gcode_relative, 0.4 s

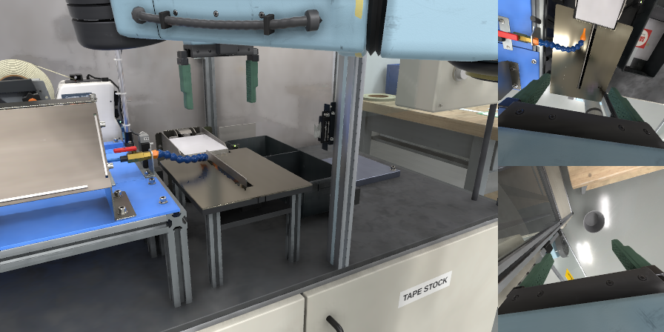R 331 -559 354, 0 0 -100, 0 -100 0, 110. L 502 243 299, 0 -1 -100, 0 -100 1, 110. Camera -112 495 402, 85 -42 -33, -45 -89 -1

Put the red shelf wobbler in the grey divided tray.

T2 G91 G1 X-2.1 Y4.7 Z-0.6
